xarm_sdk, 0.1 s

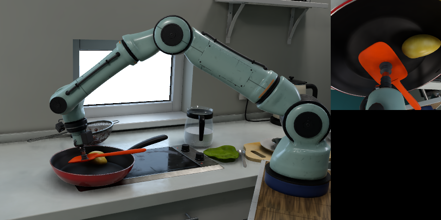R 889 -9 52, -24 -4 -97, -14 -99 8, 0. Camera 318 1025 497, 29 -93 -23, -95 -30 5
arm.set_servo_cartesian([889.4, -9.3, 51.6, 175.2, 13.4, -9.3])
arm.set_gripper_position(0)

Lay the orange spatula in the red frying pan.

arm.set_servo_cartesian([889.4, -9.1, 49.9, 175.2, 13.5, -9.4])
